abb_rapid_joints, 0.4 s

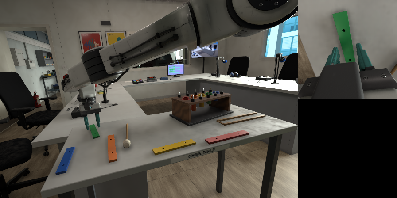R joints -37 74 91 35 -82 -77 10, 958 161 34, 0 0 -100, -17 -99 0, 44. Torso joints 438. Base. Camera 218 346 340, 77 -59 -25, -62 -78 -6
MoveAbsJ [-37.1,74.4,90.8,35.3,-81.5,-76.8,10.4], vmax, fine, tool0;
g_MoveTo 44.0;
Set_torso [437.7];
Set_base [0.0,0.0,0.0];

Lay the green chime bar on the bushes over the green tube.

MoveAbsJ [-35.7,72.7,90.2,32.0,-80.9,-75.3,11.7], vmax, fine, tool0;
g_MoveTo 5.6;
Set_base [0.1,0.1,0.0];
